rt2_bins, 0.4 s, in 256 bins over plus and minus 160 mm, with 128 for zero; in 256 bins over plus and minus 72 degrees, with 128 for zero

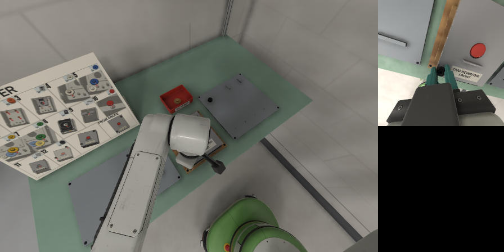R 580 94 59, 0 0 -100, 49 -87 0, 21. Base. Head -34 64. Camera 493 160 542, 36 -25 -90, -57 -82 0

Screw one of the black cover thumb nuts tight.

0 128 128 128 128 128 128 166 128 128 128 128 128
